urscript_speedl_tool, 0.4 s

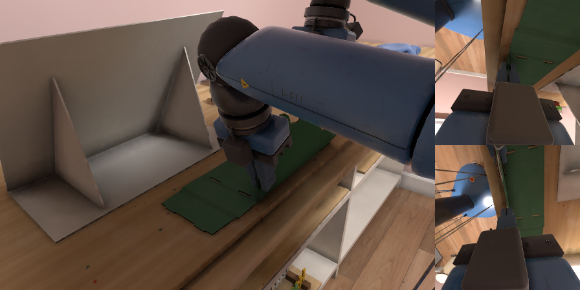R 148 200 527, -17 97 -19, -75 1 67, 1. L 61 285 429, 22 94 26, -76 -1 65, 7. Base. Camera 333, -2 46 89, 100 4 0

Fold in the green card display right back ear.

speedl(in_tool([0.000, -0.002, 0.001, -0.01, 0.00, -0.01]), a=5) # right
rq_move(136) # right
speedl(in_tool([0.000, 0.000, 0.000, 0.00, 0.00, 0.00]), a=5) # left
rq_move(254) # left
set_base([0.000, 0.000, 0.000])
